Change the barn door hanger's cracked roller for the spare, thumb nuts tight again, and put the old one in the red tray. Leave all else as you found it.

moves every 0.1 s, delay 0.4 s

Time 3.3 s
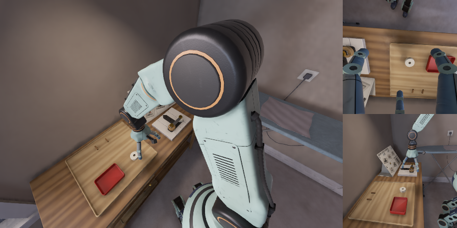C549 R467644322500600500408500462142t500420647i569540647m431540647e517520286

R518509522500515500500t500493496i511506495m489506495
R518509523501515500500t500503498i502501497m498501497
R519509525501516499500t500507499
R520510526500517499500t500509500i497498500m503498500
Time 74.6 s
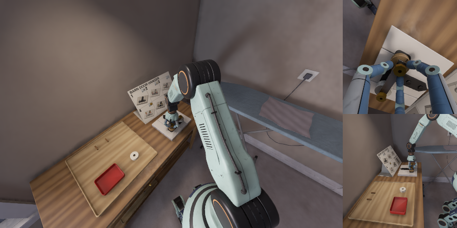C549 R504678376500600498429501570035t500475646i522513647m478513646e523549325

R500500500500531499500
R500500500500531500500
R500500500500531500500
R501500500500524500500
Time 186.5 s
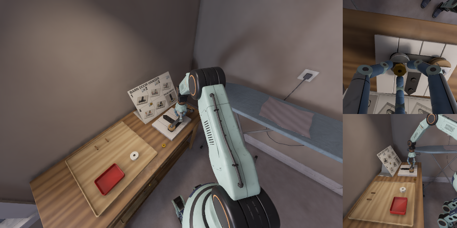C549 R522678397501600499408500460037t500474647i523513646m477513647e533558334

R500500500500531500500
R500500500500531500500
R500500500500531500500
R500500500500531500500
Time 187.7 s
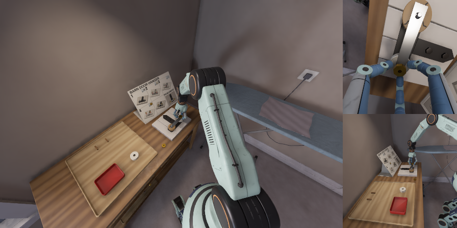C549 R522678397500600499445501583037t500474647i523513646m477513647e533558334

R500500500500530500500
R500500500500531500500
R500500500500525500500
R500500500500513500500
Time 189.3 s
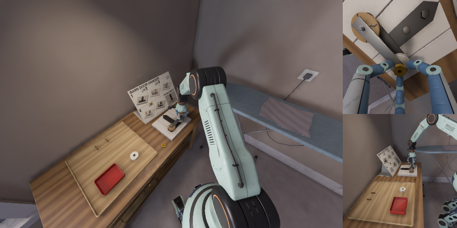C549 R522678397499600500533500594036t500475647i522513646m478513647e533557333

Rt500505498i495497498m506497497
Rt500509496i490494495m511493494
Rt500512494i486492492m515491492
Ri487492493
hold
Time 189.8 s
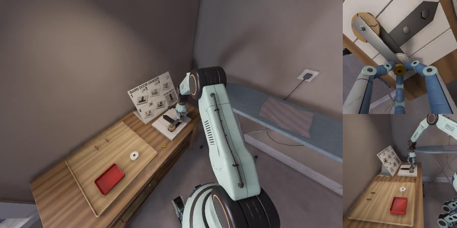C549 R522678397499600500533500594025t500480647i518511647m482511647e533557333

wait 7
R500499500500493500500
R500499500500477500500
R500499500500465500500
R500499500500461500500
R500500500500460500500
R500500500500460500500
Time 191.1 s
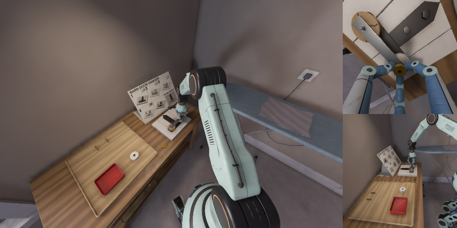C549 R522678397499600500529500596024t500481646i517511646m483510646e533557333

R501499500500460500500
R501499500499460500500
R500499500499460500500
R500499500500461500500
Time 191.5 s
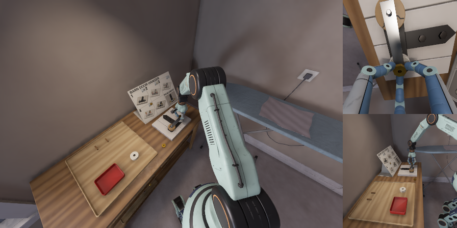C549 R522678397500600500474500597024t500481646i517511646m483510646e533557333

R500499500500460500500
R500499500500460500500
R500500500500460500500
R500499500500460500500
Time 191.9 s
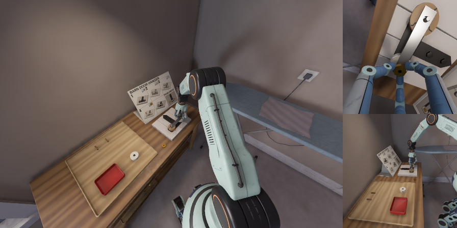C549 R522678397500600499424501565024t500481646i517511646m483510646e533558334

R500499500500460500500
R500500500500460500500i488491493m514493493
R500499500500461500500
R500499500500460500500
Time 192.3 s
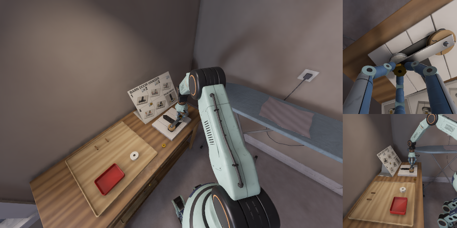C549 R522678397501600499401501511024t500481646i517511646m483510646e533558334

R500500500499460500500
R500499500499460500500
R500499500500460500500
R500499500500468500500
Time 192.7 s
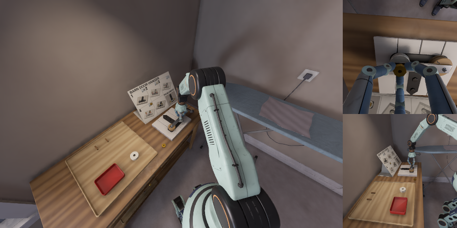C549 R522678397501600499411501454024t500481646i517511646m483510646e532558334

R500499500500483500500
hold
hold
R500500500500500500500
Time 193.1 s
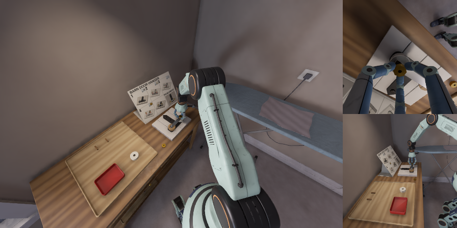C549 R522678397501600499453500412023t500481646i517511646m483510646e532558333

hold
R500499500
hold
R500498500
hold
R500500500
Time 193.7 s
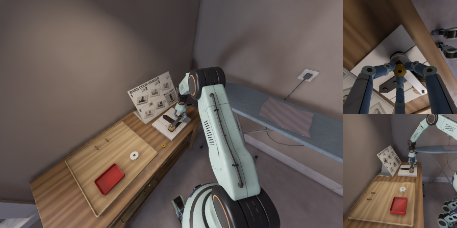C549 R522678397501600500467500406023t500481646i517511646m483510646e532558334

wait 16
Rt500506498i493496497m507495497
Rt500501500i499500500m501500500
Rt500498500i502501500m498501500
Rt500496500i503502500m497502500
Rt500496499i504502499m496502499
Rm497502500
Rt500497500i502501500m498501500
hold
Ri501500501m499500500
hold
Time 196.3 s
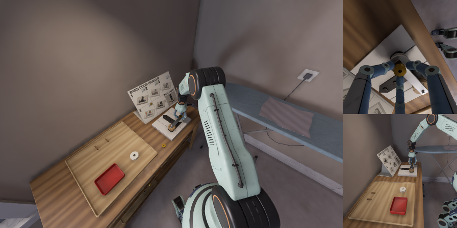C549 R522677397501600500467500406032t500477646i520513646m479512646e532558333

hold
Rt500505500i496497500m504497500
hold
Rt500505500i496497500
Rt500505500i496497500m504498500
Rt500505500i495497500m501500500
Rt500503499i496497498m504498498
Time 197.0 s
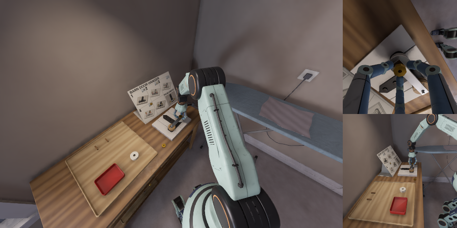C549 R522678397501600500467500406032t500477647i521512647m479512647e532558333

Rt500506496i491495495m509495495
Rt500509495i488493493m512493494
Rt500507496i491494495m510494495
Rt500507497
Ri491494495
hold
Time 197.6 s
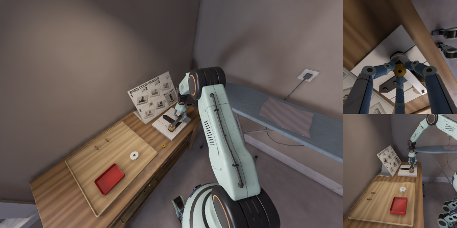C549 R522678397501600500467500406025t500480647i518510647m482511646e532558333

Ri490494495
Rt500508497m510494495
hold
Ri489494495m511494495
hold
Rt500509496i489493494
Rm511493494
Ri488493494m512493494
hold
R500500500t500507497i490494496m510494496
Rt500503499i496498499m504498499
Rt500499500i501500500m499500500
Rt500497500i502501500m497501500
Rt500496500i504502500m496502500
hold
Rt500497500m499501500
Rt500498500m499501500
Rt500498500i501500500
hold
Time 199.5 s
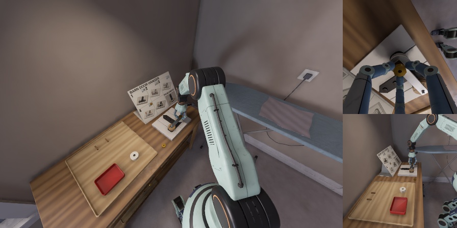C549 R522678397501600500467500406029t500478646i519512647m480512646e532558334

Rm499500500
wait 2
R500500500500506500500
R500500500500518500500
R500500500500527500500
R500500500501531500500
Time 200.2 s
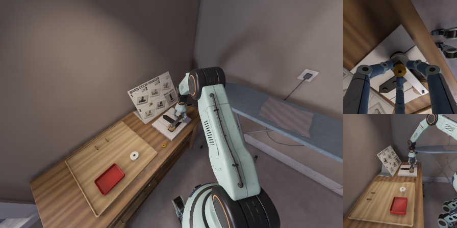C549 R522678397501600500467500406036t500474646i522513647m478513646e532558334

R500500500501531500500
R500500500500531500500
R500500500500531500500
R500500500500531499500
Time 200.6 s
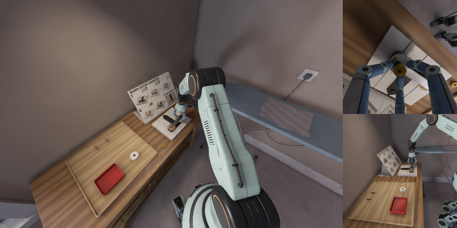C549 R522678397501600499441500419036t500474646i522513647m478513646e532558334

R500500500500530499500
R500500500500530500500
R500500500501531500500
R500500500501531500500
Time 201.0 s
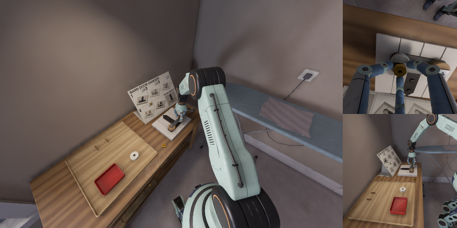C549 R522678397501600500411501455036t500474646i522513647m477513646e532558333

R500500500500530500500
R500500500500531500500
R500500500500531500500
R500500500501531500500
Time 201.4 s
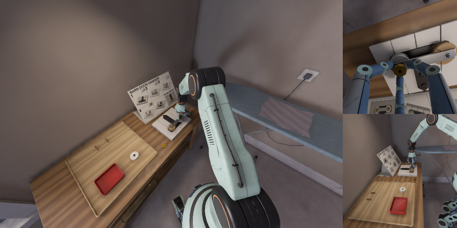C549 R522678397502600500400502499036t500474646i522513647m477513646e532558333

R500500500501531500500
R500500500500531500500
R500500500500531500500
R500500500500530500500
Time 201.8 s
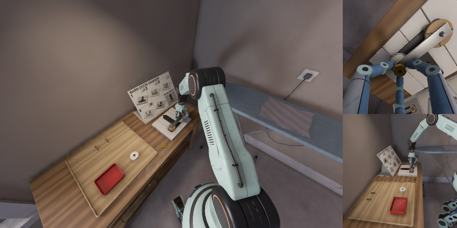C549 R522678397501600499410501544036t500474646i522513647m477513646e532558334

R500500500500531500500
R500500500500531500500
R500500500501531499500
R500500500501531499500
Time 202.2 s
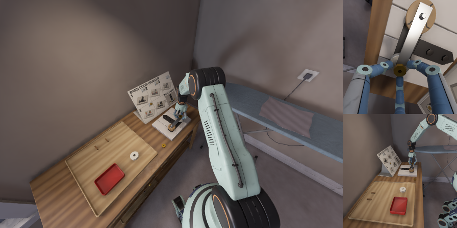C549 R522678397501600499440501580036t500474646i522513647m477513646e532558334

R500500500500531500500
R500500500500530500500
R500500500501530500500
R500500500501525500500
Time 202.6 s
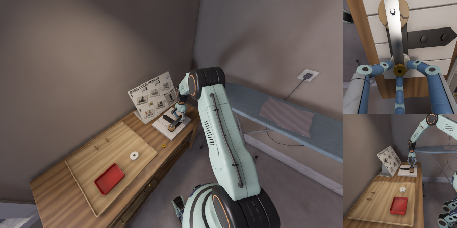C549 R522678397502600500482501598036t500474646i522513647m477513646e532558333

R500500500500513500500
hold
hold
hold
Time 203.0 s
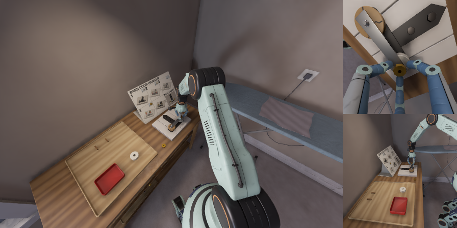C549 R522678397501600500527500596036t500474646i522513647m477513646e532558333

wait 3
Rt500504500i495497500m504498500
hold
Rt500504500m504498500
Rt500504500i495497500m504498500
Rt500504500i499500499m504498500
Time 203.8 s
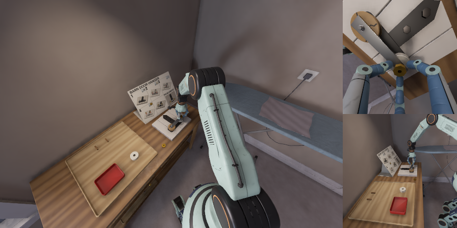C549 R522678397501600499533500594036t500474646i522513647m478513646e532558334

Rt500499500i498499499m501500500
Rt500503498i493496496m505497497
Rt500507497i488493495m509494495
hold
Rm509495496
hold
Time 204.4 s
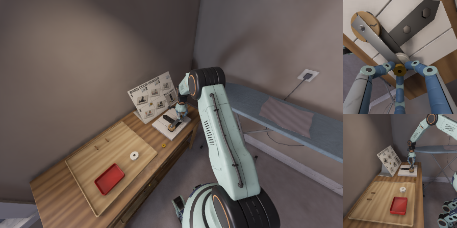C549 R522678397501600499533500594026t500479646i518511647m482511647e532558334

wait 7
R500500499500497500500
R500500500500491500500
R500500500500487500500
R500500500500485500500
R500500500500484500500
R500500500499484500500
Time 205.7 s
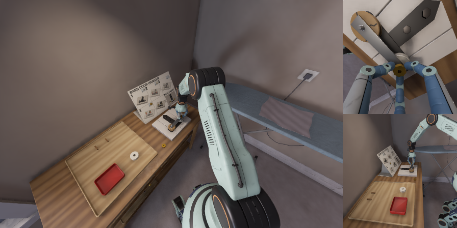C549 R522678397501600499531500595024t500480646i517510647m483510646e532558333

R500500500499485500500i491493495
R500500499500485500500
R500499499500484500500
R500500500500485500500
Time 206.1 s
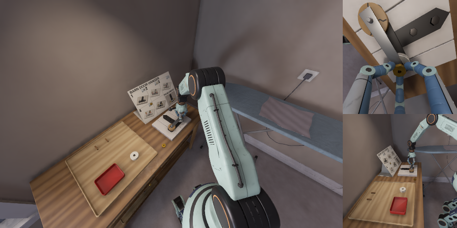C549 R522678397501600500510500599024t500480646i516510647m483510646e532558334

R500500500500485500500t500507497i489492494m511495495
R500499499500484500500t500506497i491493495m509496496
R500500500500484500500
R501500500500485500500
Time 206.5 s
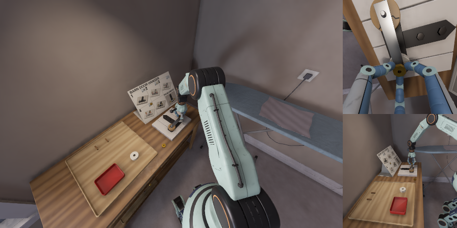C549 R521678397501600499487501599024t500480646i516510647m482510646e532558333

R501499499499485500500
R500499499499485500500
R500500500500485500500t500507497i489492494m511495495
R500500500500485500500t500509497i488491494m512494495
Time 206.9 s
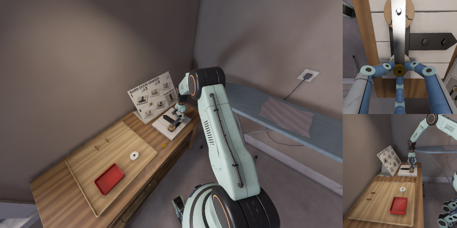C549 R521678397501600500464501593024t500480646i516510646m483510646e532558333

R500499500500487500500t500506498i491493496m509496496
hold
Ri491493495
hold
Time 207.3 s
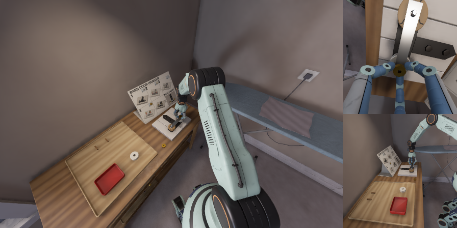C549 R521678397501600499444501583024t500480646i517510646m483510646e532558333

hold
R500500499500493500500
R500500499499478500500
R500500499499467500500
R500500500500463500500
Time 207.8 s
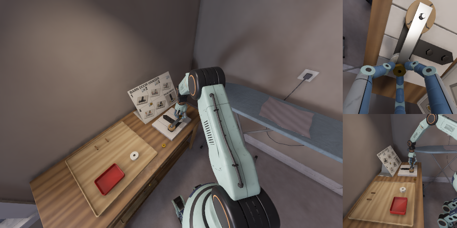C549 R521678397501600500435501576024t500480646i517510647m483510646e532558333

R500499500500463500500
R500499500499463500500t500508496i489492494m511495495
R500500500499462500500t500509496i488491493m512494494
R500500500499462501500t500507497i491493495m509496496
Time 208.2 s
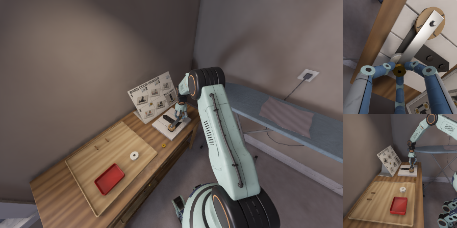C549 R521678397502600499416502555024t500480646i517510646m483510646e532558333

R500499500500463501500t500508497i490492495m510495496
R500499500500463500500t500509496i488492494m511494495
R500499500500463500500t500508497i490492495m510495496
R500500500499463500500t500507497i490493495m509495496
